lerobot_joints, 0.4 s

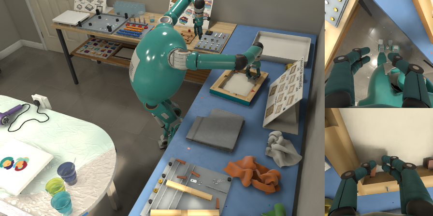R joints 103 50 -82 75 -87 80 101, 595 -159 828, -1 0 -100, -59 81 1, 12, tips 0 -15 145, 12 14 147, -12 14 147. L joints 122 71 -57 136 -56 97 7, 293 137 1052, 0 1 -100, -1 -100 -1, 40, tips 0 29 146, 12 -28 147, -12 -28 147. Torso joints 413. Base. Camera -284 -1625 2027, 11 74 -67, 98 -21 -7
{"right_j1.pos": 103.4, "right_j2.pos": 49.6, "right_j3.pos": -81.8, "right_j4.pos": 74.8, "right_j5.pos": -86.7, "right_j6.pos": 80.1, "right_j7.pos": 101.3, "right_grip.pos": 10, "right_thumb_x.pos": 0.0, "right_thumb_y.pos": -15.3, "right_thumb_z.pos": 145.3, "right_index_x.pos": 11.5, "right_index_y.pos": 14.1, "right_index_z.pos": 146.6, "right_middle_x.pos": -11.5, "right_middle_y.pos": 13.9, "right_middle_z.pos": 146.7, "left_j1.pos": 122.3, "left_j2.pos": 70.8, "left_j3.pos": -57.0, "left_j4.pos": 136.1, "left_j5.pos": -56.0, "left_j6.pos": 96.9, "left_j7.pos": 7.3, "left_grip.pos": 32, "left_thumb_x.pos": 0.0, "left_thumb_y.pos": 29.1, "left_thumb_z.pos": 145.7, "left_index_x.pos": 11.5, "left_index_y.pos": -27.9, "left_index_z.pos": 146.6, "left_middle_x.pos": -11.5, "left_middle_y.pos": -27.9, "left_middle_z.pos": 146.6, "t1.pos": 413.5, "forward.pos": 0.0, "left.pos": 0.0, "turn_left.pos": 0.0}

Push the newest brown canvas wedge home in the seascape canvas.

{"right_j1.pos": 103.3, "right_j2.pos": 50.4, "right_j3.pos": -81.7, "right_j4.pos": 75.8, "right_j5.pos": -86.8, "right_j6.pos": 80.0, "right_j7.pos": 101.6, "right_grip.pos": 9, "right_thumb_x.pos": 0.0, "right_thumb_y.pos": -14.9, "right_thumb_z.pos": 145.4, "right_index_x.pos": 11.5, "right_index_y.pos": 14.2, "right_index_z.pos": 146.5, "right_middle_x.pos": -11.5, "right_middle_y.pos": 14.0, "right_middle_z.pos": 146.6, "left_j1.pos": 122.3, "left_j2.pos": 70.8, "left_j3.pos": -57.0, "left_j4.pos": 136.1, "left_j5.pos": -56.0, "left_j6.pos": 96.9, "left_j7.pos": 7.3, "left_grip.pos": 32, "left_thumb_x.pos": 0.0, "left_thumb_y.pos": 29.0, "left_thumb_z.pos": 145.7, "left_index_x.pos": 11.5, "left_index_y.pos": -27.6, "left_index_z.pos": 147.0, "left_middle_x.pos": -11.5, "left_middle_y.pos": -27.6, "left_middle_z.pos": 147.0, "t1.pos": 413.5, "forward.pos": -0.2, "left.pos": -0.2, "turn_left.pos": 0.0}
